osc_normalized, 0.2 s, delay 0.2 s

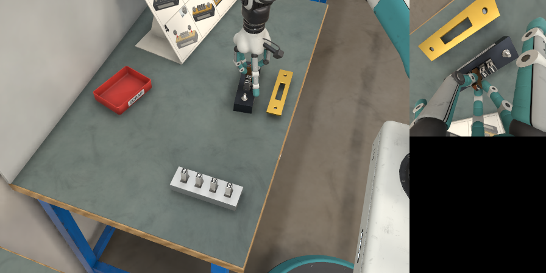R 498 -450 937, 0 0 -100, 99 13 0, 12, tips 0 -13 147, 112 -36 130, 7 12 149, -8 12 149, -113 -36 129. Base. Camera 305 443 1783, 21 -57 -80, -94 -35 0

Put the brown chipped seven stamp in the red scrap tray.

[0.004, 0.000, 0.030, 0.000, 0.000, 0.000, 1.00, 0.000, 0.000, 0.000, 0.000, 0.000, 0.000, 0.000, 0.000, 0.000, 0.000, 0.000, 0.000, 0.000, 0.000, 0.000, 0.000, 0.000, 0.000]
